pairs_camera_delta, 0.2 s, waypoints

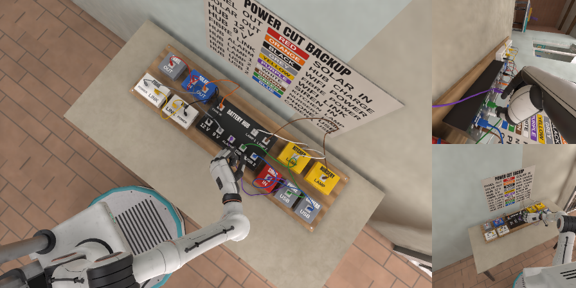R 83 38 1152, 53 -60 59, -79 -60 10, 12, tips 22 43 176, 22 90 178, 9 62 106, -14 58 94, -30 55 85. Base. Camera 1277, 0 -15 -99

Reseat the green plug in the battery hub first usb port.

position x=+1 y=-2 z=+5 rotation rx=+0.0 ry=-0.1 rz=-0.1 thumb thumb_x=+0 thumb_y=-1 thumb_z=+0 index index_x=+0 index_y=+0 index_z=+0 middle middle_x=+0 middle_y=+0 middle_z=+0 ring ring_x=+0 ring_y=+0 ring_z=+0 little little_x=+0 little_y=+0 little_z=+0 | base forward=+0 left=+0 turn_left=+0.0
